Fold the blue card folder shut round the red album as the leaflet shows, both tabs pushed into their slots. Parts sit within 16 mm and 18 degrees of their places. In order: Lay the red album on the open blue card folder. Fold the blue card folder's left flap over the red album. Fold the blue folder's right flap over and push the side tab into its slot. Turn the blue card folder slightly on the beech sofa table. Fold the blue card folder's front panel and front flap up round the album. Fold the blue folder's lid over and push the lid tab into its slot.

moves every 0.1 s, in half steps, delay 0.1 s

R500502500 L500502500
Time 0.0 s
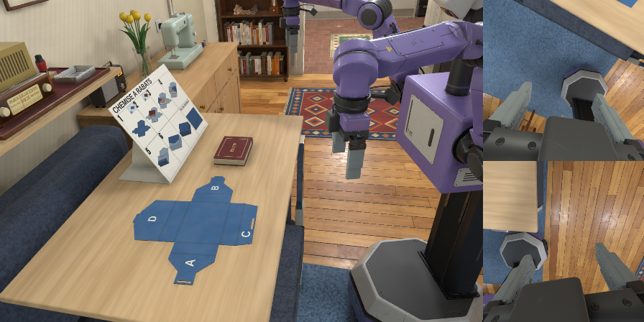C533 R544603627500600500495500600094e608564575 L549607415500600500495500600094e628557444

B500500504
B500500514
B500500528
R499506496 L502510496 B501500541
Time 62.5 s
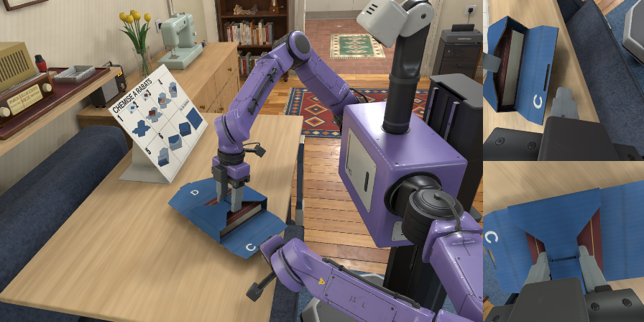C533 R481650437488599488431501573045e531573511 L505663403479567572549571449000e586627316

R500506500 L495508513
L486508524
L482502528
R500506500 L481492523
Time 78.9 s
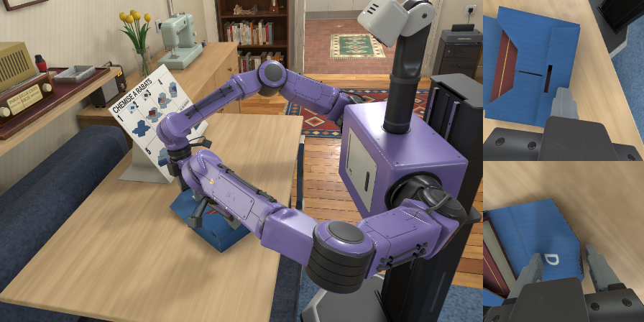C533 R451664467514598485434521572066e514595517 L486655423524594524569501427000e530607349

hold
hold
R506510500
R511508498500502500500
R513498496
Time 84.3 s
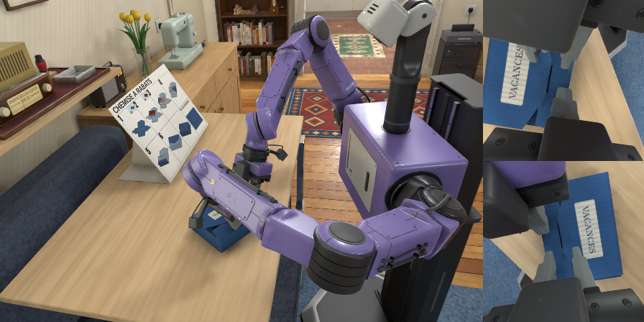C533 R491650436475594477433501574028e544564514 L486655422524594524569501427000e531607349

R503496503 L497500494
R510482507500500500509 L491482487500500500517
R521468513 L482460475500502500500
R532462519500500500527e526488536 L474446467500502500528
R537462522e523494547 L472444461
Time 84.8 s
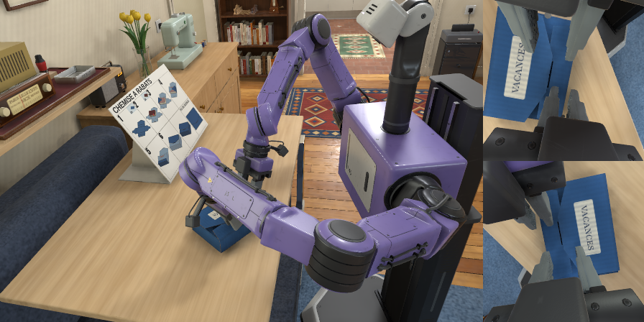C533 R492647437475594477433501574037e546562516 L485651420524594523569500427017e531605349

R537466525500500500519e515500554 L467450459500502500528
R537472525e510506554 L467454459
R536474524500498500504e507510554 L467456462500502500507
R532478522e500512550 L471460467
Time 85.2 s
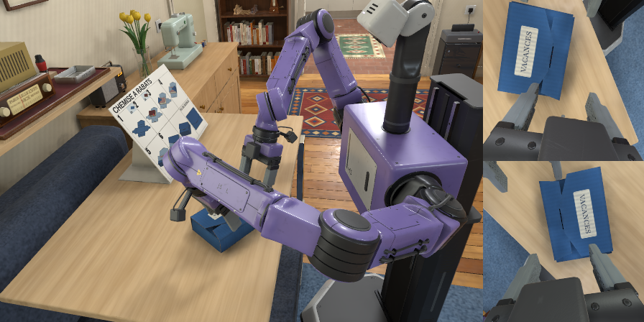C533 R498640441475594476433501574076e550562525 L480642414525594523568500427073e532601350

R526480519e497514544 L475470471
R518490513501500499500e495510527 L484484480
Re497506514
hold
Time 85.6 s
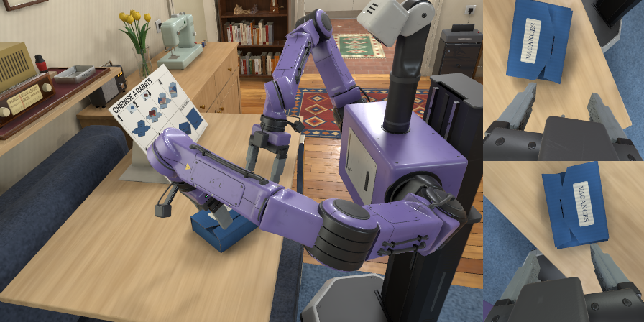C533 R504634445475594476433501574080e550564533 L475634408525594523567501426080e532598352

R500508500
L500508500
hold
hold
hold
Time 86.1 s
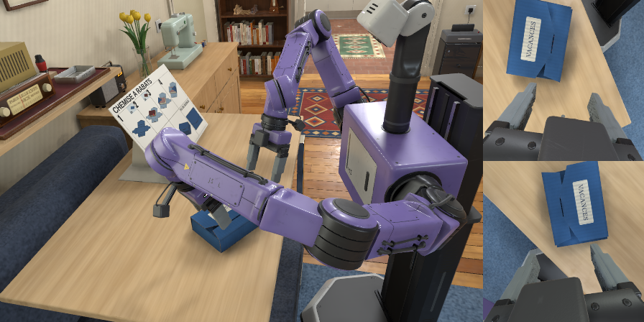C533 R504634445476594477433501574080e549564533 L475633408525594523567500426080e532598352

R503508500
hold
hold
hold
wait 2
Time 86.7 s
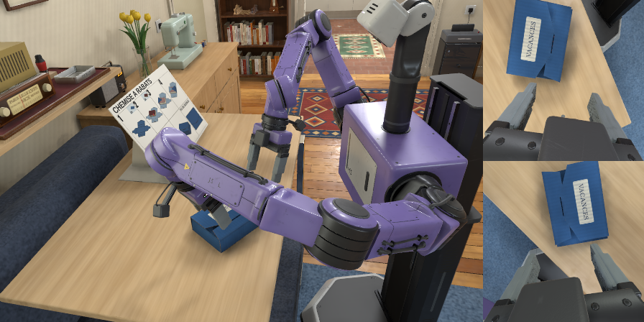C533 R504634445476594477433501574080e550564533 L475633408525594523567500426080e532598352

hold
hold
hold
hold
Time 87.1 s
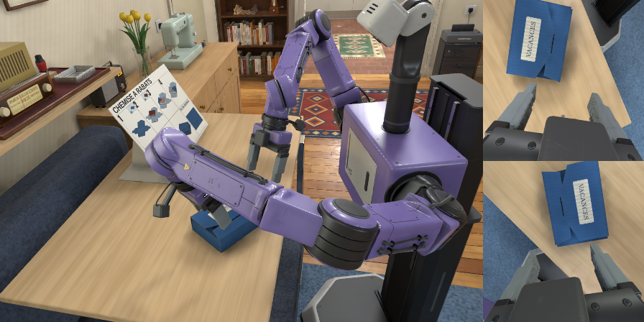C533 R504634445476594477433501574080e550564533 L475633408525594523567500426080e532598352

hold
hold
hold
hold
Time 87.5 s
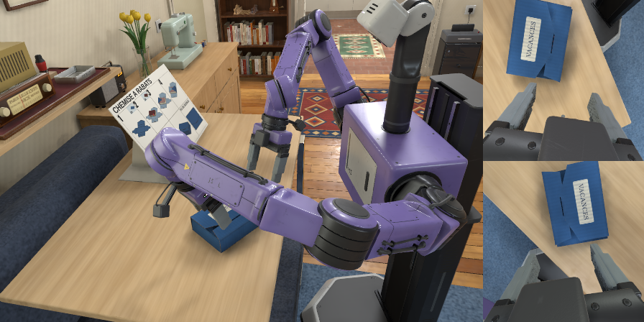C533 R504634445476594477433501574080e550564533 L475633408525594523567500426080e532598352

done
